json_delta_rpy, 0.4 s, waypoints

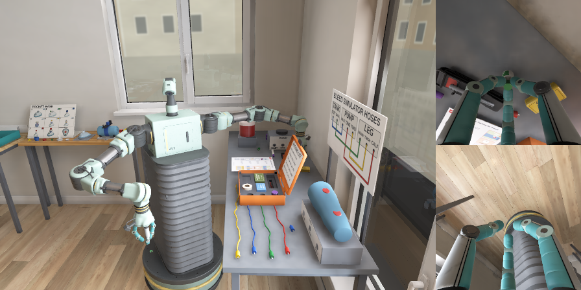R 446 -302 -16, 0 0 -100, -100 -1 0, 21, tips 0 -18 147, 16 9 147, -16 10 147. L 194 792 46, 0 0 -100, 80 59 1, 11, tips 0 13 147, 12 -7 147, -12 -8 147. Base. Camera 1556 -477 828, -84 41 -35, 45 89 -3

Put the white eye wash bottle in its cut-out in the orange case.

{"right": {"position": {"x": 0.3, "y": -1.0, "z": -0.8}, "thumb": {"thumb_x": 0.0, "thumb_y": 0.2, "thumb_z": -0.1}, "index": {"index_x": 0.2, "index_y": -0.2, "index_z": 0.3}, "middle": {"middle_x": 0.4, "middle_y": -0.5, "middle_z": 0.3}}, "left": {"position": {"x": 2.9, "y": -14.0, "z": 29.1}, "rotation": {"roll": -0.3, "pitch": -0.2, "yaw": -0.7}, "grip": 0.00, "thumb": {"thumb_x": 0.0, "thumb_y": -6.6, "thumb_z": -3.3}, "index": {"index_x": -6.1, "index_y": 3.8, "index_z": -3.3}, "middle": {"middle_x": 6.9, "middle_y": 4.2, "middle_z": -3.3}}}
